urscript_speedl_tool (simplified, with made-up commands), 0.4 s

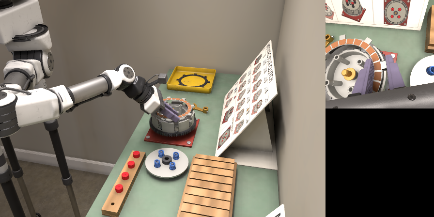R 22 576 879, 70 70 10, 14 0 -99, 22. Base. Camera 685, -2 53 85, 100 3 0

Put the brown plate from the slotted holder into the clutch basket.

speedl(in_tool([-0.007, -0.001, 0.013, -0.01, 0.00, 0.01]), a=5)
rq_move(255)
set_base([0.000, 0.000, 0.000])
